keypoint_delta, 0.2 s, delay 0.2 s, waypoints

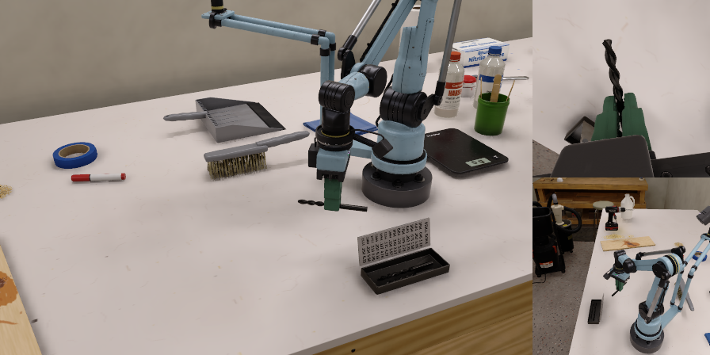R 106 528 820, -1 100 0, 26 0 97, 8. Camera 632, -2 50 87, 100 4 0

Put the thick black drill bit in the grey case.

R611500421515500504486500495
